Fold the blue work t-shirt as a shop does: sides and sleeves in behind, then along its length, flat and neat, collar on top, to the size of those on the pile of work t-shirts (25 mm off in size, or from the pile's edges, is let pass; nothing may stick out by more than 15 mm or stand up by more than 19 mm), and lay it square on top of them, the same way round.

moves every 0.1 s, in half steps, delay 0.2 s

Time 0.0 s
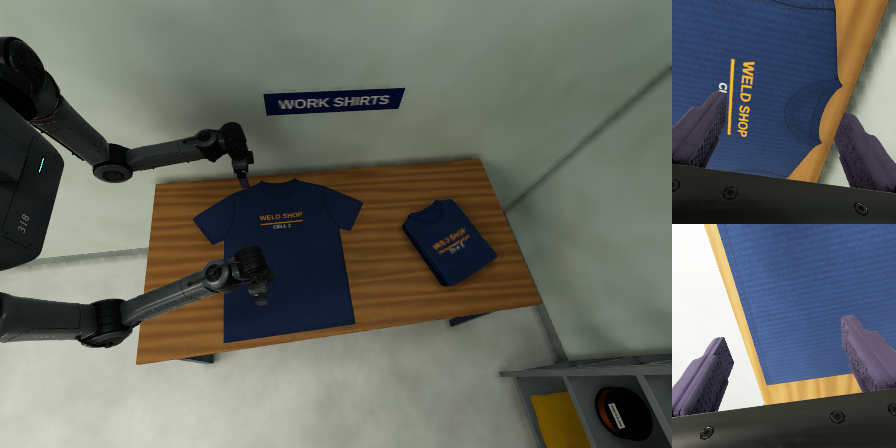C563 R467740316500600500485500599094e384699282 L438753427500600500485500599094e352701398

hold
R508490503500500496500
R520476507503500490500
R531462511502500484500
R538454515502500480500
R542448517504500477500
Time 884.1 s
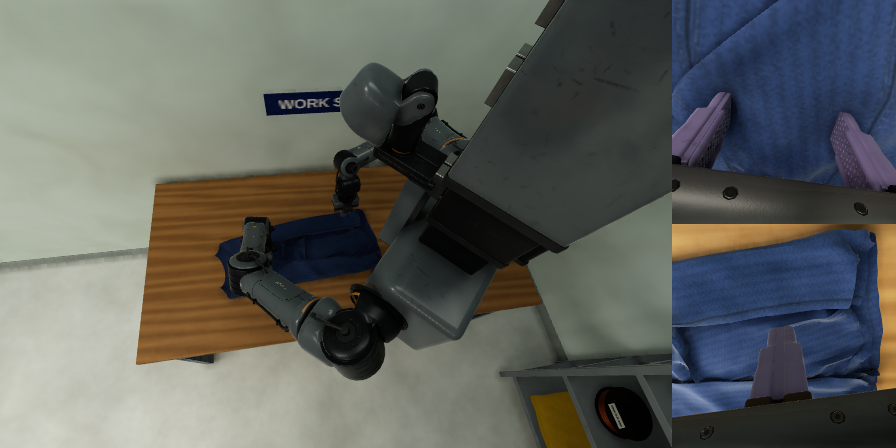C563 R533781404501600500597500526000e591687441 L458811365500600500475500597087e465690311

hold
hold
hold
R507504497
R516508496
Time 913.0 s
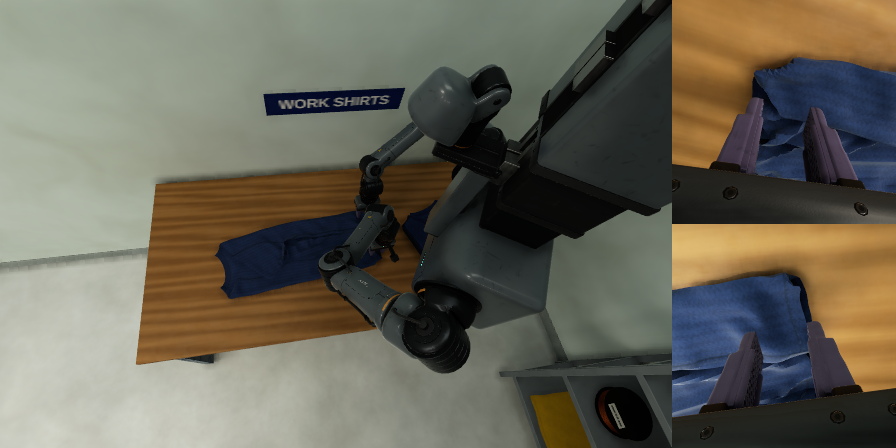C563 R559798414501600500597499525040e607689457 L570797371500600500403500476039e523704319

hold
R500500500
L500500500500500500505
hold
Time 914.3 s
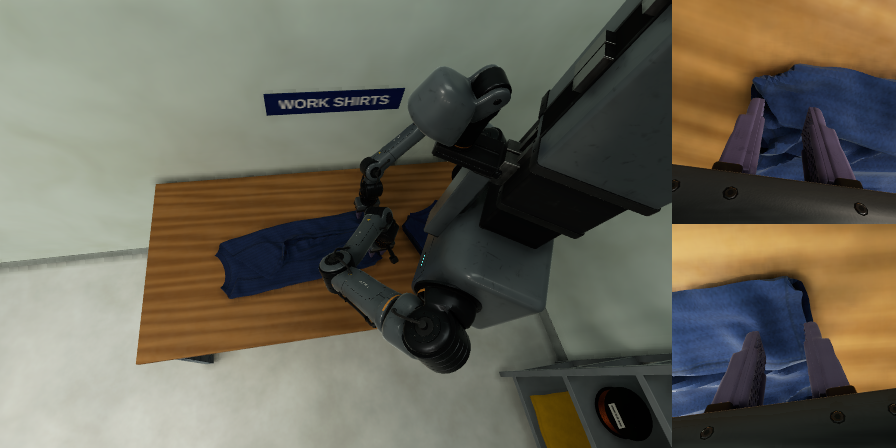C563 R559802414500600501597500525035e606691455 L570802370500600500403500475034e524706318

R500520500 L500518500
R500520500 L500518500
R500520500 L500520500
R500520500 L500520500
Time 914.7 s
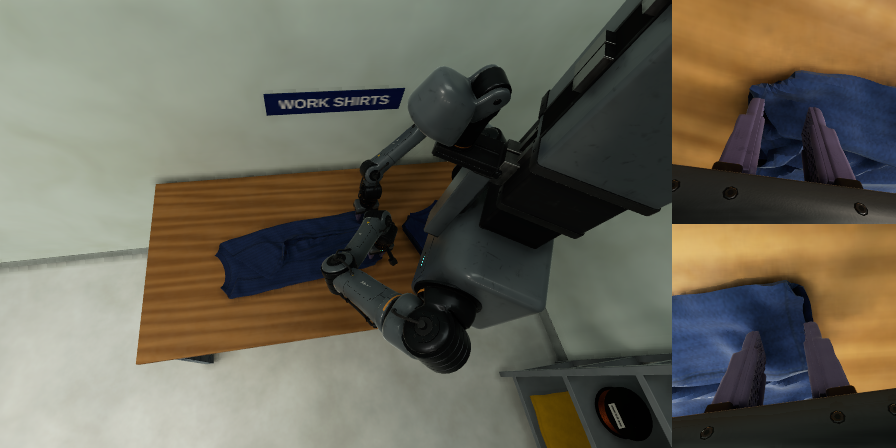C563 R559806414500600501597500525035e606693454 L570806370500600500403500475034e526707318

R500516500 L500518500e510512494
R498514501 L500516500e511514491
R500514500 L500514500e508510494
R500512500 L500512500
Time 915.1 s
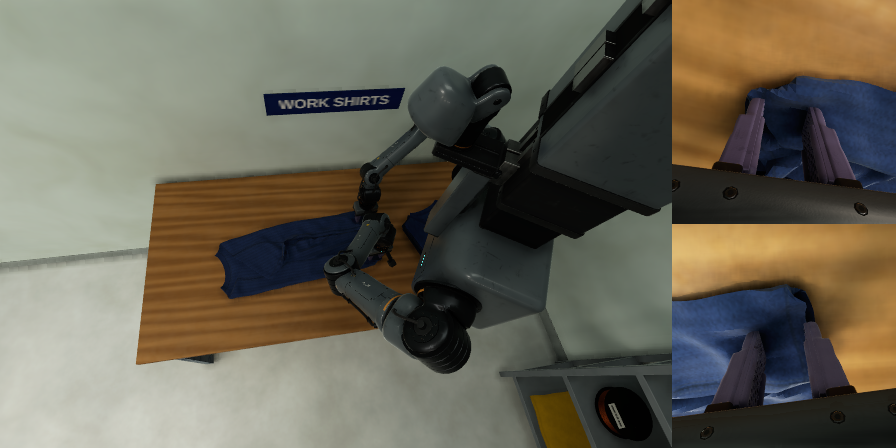C563 R559810415500600501597500525035e605695453 L570810370500600500403500475034e528710317

R500508500
hold
L499504498
hold
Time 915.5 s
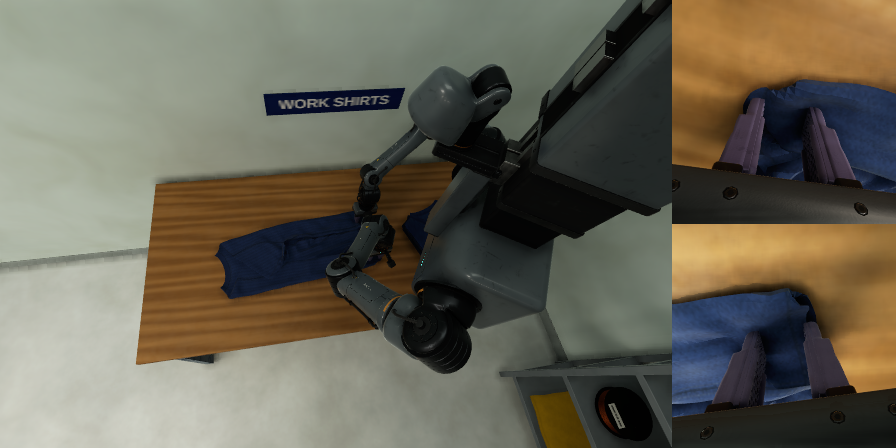C563 R558812415499600500597501525035e605695453 L570812370500600500403500475034e528710316

R502506499500500500497 L499504498498500501497
R500506500
R500506500499500498493 L497504497500500500494
R497506499
R499506498501500497496 L497504497500500500490
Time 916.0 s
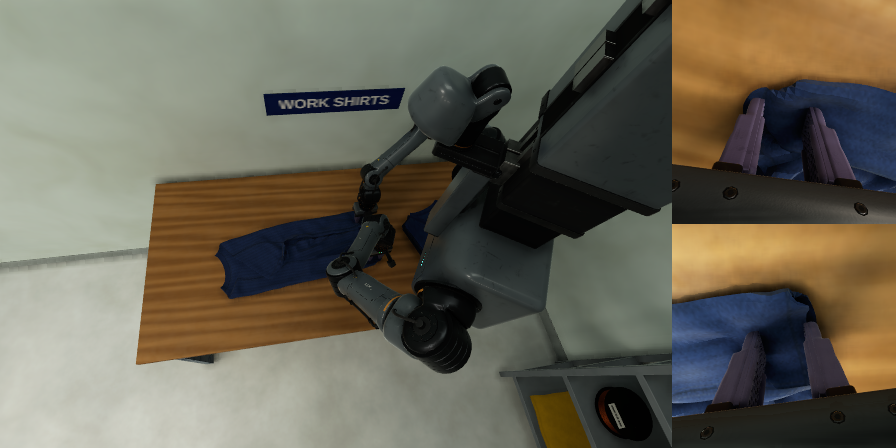C563 R558812414499600500597501526030e605695453 L570812370500600500403500475034e528710317

R502506499 L497504497
R502506499500500500497 L496504495500500500497
R500506500
R502508499501500497497 L497504497500500500497
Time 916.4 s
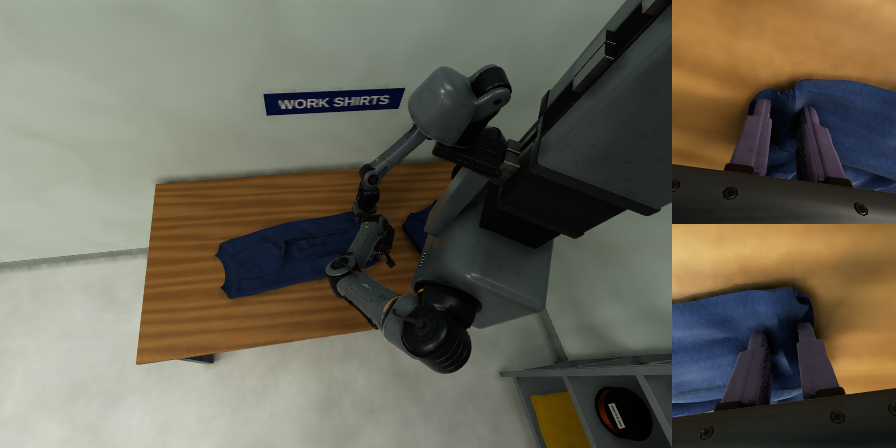C563 R557812414499600500597501526023e605696453 L570812370500600500403500475022e528710316

R499508498 L494504496
R500508500499500498496 L496504495498500501497
R499508498 L496504495
R502508499502500499497 L497504497500500500497
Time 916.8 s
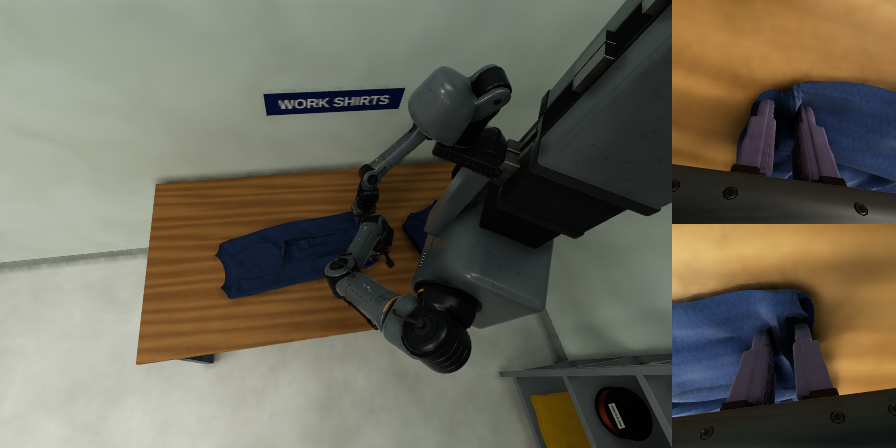C563 R557812414499600500597501526017e604696452 L569812370500600500403500475017e527710316

R499508498
R502508499501500497497 L497506497498500501497
R499508498 L494506496
R500508500499500498497 L494504496500500500497
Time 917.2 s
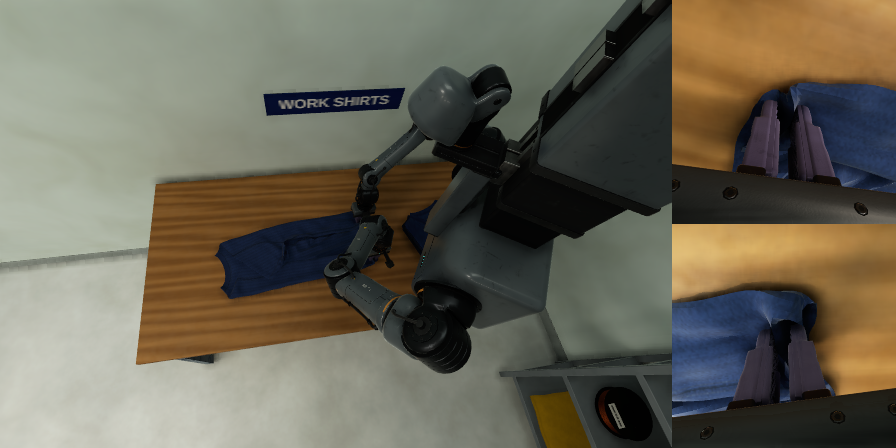C563 R556812414499600500597501526012e604696452 L569812370500600500403500475012e527710316

R499508498
R500508500502500499497 L496506495500500500497
R499510498 L494506496
hold
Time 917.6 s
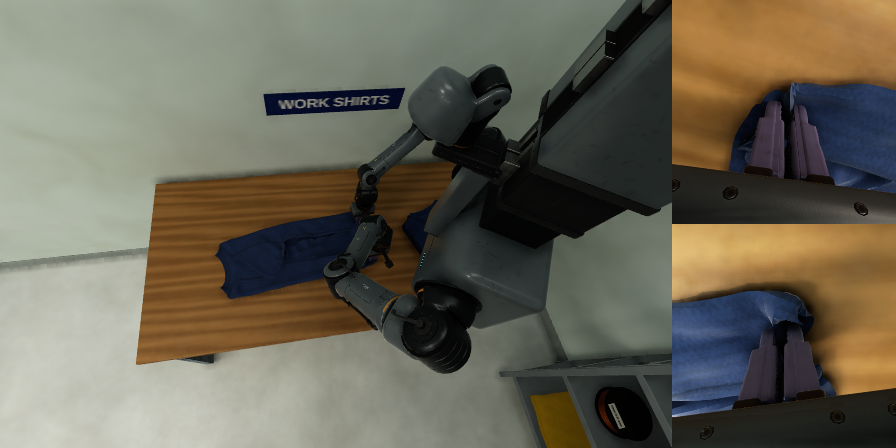C563 R556812414499600500597501526005e603696452 L568812369501600500403501475003e527710315

R497510499 L494506496498500501503
L493506494498500501495
R497510497 L493506494
R495510498 L491506495
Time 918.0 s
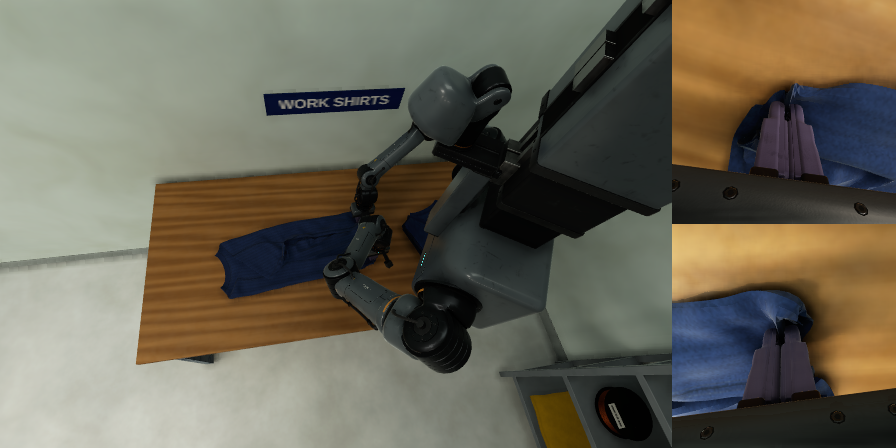C563 R556812414499600500597500526005e603696452 L568812369501600500403501475003e526710315

hold
hold
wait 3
L496506495501500502514
L498506496501500502508
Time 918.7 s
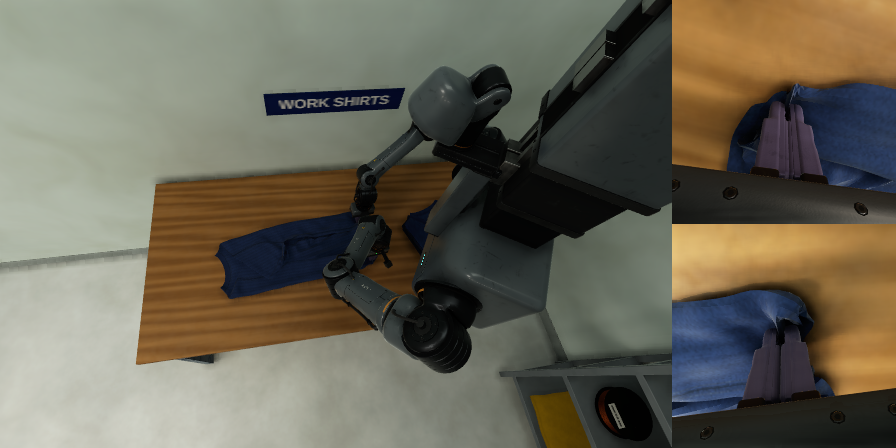C563 R555812414500600500597500526005e603697452 L567812369501600500403501475002e526710315

L500506496
L501506497498498501513
L503506497
L505506496500500500505
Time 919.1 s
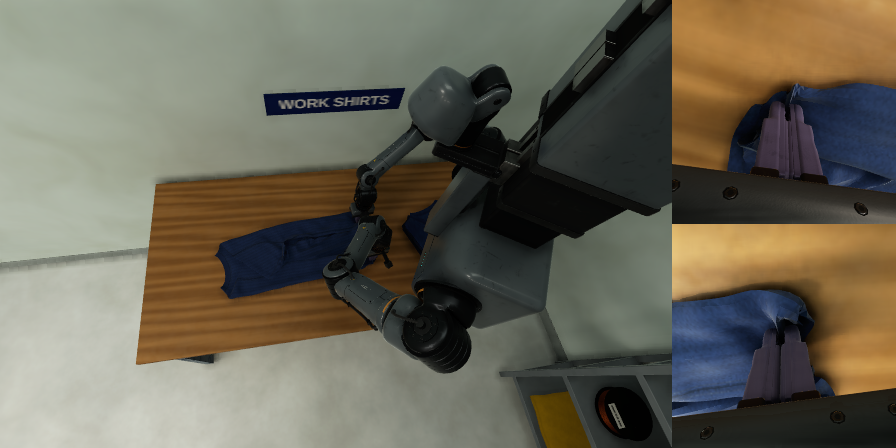C563 R555812414500600500597500526005e603697452 L568812369500600500403500475008e527710315

L505506496
L503506497498500501505
L505506496
L506506498500500500505
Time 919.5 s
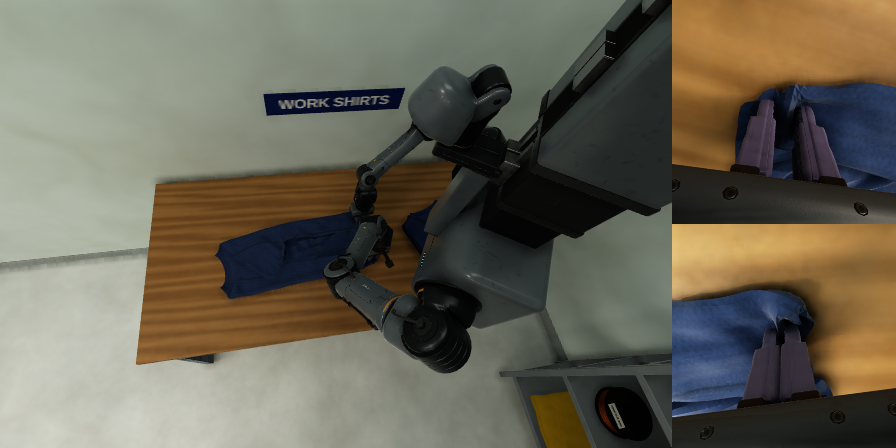C563 R555812414500600500597500526005e603697452 L568812370500600500403500474024e527710316

L506506498
L506506498499500498506
L507506497
L506504498
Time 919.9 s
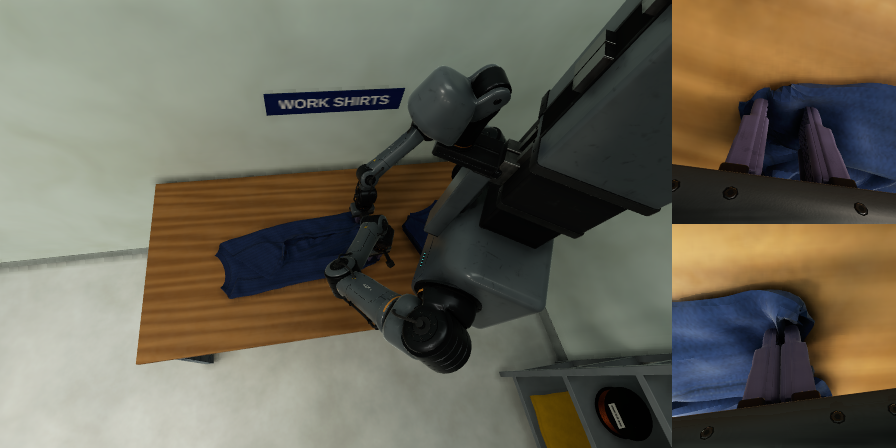C563 R555812414500600500597500526005e603697452 L569812370500600500403500474034e528710316

L505500496500500500500
L504494494
L500490496
L499486498500500500504
